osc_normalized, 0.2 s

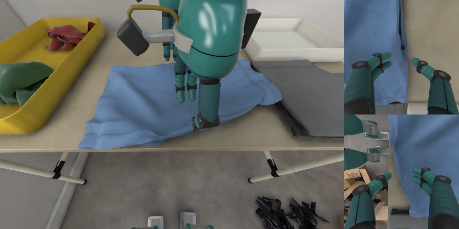R 315 -34 79, -1 0 -100, 98 17 -1, 44, tips 0 -31 145, 12 30 146, -12 30 146. L 533 1 74, 0 0 -100, 100 0 0, 43, tips 0 31 146, 12 -30 146, -12 -30 147. Base. Head 0 54. Camera 181 0 247, 58 0 -81, 0 -100 0

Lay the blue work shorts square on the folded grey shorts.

[-0.003, 0.036, -0.063, -0.002, -0.002, -0.164, 0.31, 0.000, 0.000, 0.000, 0.000, 0.000, 0.000, 0.000, 0.000, 0.000, 0.018, -0.058, -0.060, 0.000, 0.000, 0.000, 0.31, 0.000, 0.000, 0.000, 0.000, 0.000, 0.000, 0.000, 0.000, 0.000, 0.000, 0.000, 0.000, 0.000, 0.000]
